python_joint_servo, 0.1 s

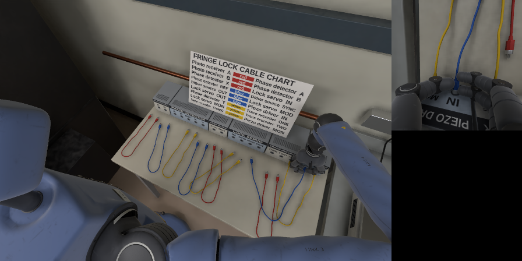R joints 105 66 -121 100 -77 -5 30, 683 -605 36, 0 -16 -99, -5 99 -16, 4, tips 0 -16 158, 15 9 161, -15 13 161. Torso joints 747. Base. Camera 136 -369 1001, 45 31 -84, 48 -88 -7
arm.servo_j([1.838, 1.153, -2.113, 1.754, -1.347, -0.085, 0.527])
arm.gripper.move(0.004)
arm.move_thumb(0.000, -0.016, 0.158)
arm.move_index(0.015, 0.009, 0.161)
arm.move_middle(-0.015, 0.013, 0.161)
torso.move(0.747)
base.move(0.000, 0.000, 0.000)

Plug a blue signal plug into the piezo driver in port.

arm.servo_j([1.835, 1.141, -2.112, 1.735, -1.347, -0.075, 0.530])
arm.gripper.move(0.000)
arm.move_thumb(0.000, -0.012, 0.157)
arm.move_index(0.015, 0.004, 0.159)
arm.move_middle(-0.015, 0.009, 0.159)
